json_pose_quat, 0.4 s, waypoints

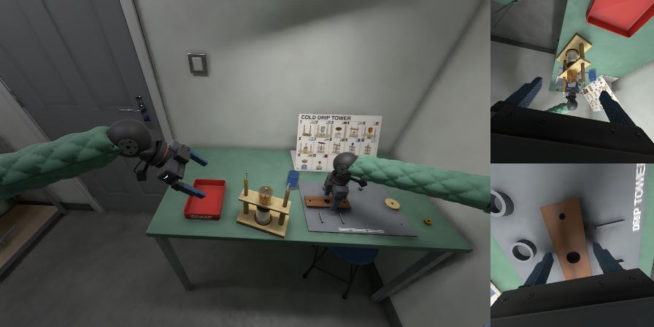R 632 -446 37, 0 -1 -100, -99 17 0, 76. L 559 69 304, 9 -65 -75, 99 -3 15, 109. Base. Camera 146 -12 689, 76 -9 -64, -12 -99 0
{"right": {"position": [0.632, -0.446, 0.037], "rotation": [0.003, 0.643, -0.766, 0.001], "gripper": 0.076}, "left": {"position": [0.559, 0.069, 0.304], "rotation": [0.290, 0.689, 0.633, -0.199], "gripper": 0.109}, "base": [0.000, 0.000, 0.000]}

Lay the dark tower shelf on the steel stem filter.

{"right": {"position": [0.632, -0.445, 0.032], "rotation": [0.002, 0.643, -0.765, 0.002]}}
